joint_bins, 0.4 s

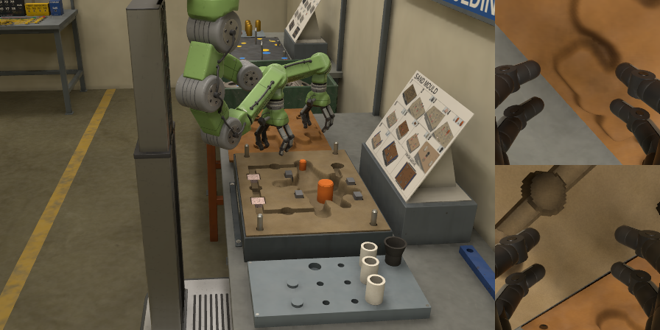R joints -51 -24 44 95 117 151 27, 281 49 131, 1 0 -100, -79 62 0, 63, tips 18 -39 147, 18 39 146, -18 39 147, -18 -39 146. L joints 19 -9 56 51 41 -121 -14, 488 339 92, 0 0 -100, -81 59 0, 63, tips 18 39 147, 18 -39 147, -18 -39 147, -18 39 147. Torso joints 805. Base. Camera 66 -1657 891, 6 90 -43, 100 -7 0

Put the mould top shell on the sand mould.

125 128 121 132 133 121 132 127 128 128 128 128 128 128 128 128 128 128 128 128 128 128 128 128 128 128 128 127 128 128 128 128 128 128 128 128 128 128 128 128 128 128 128 128
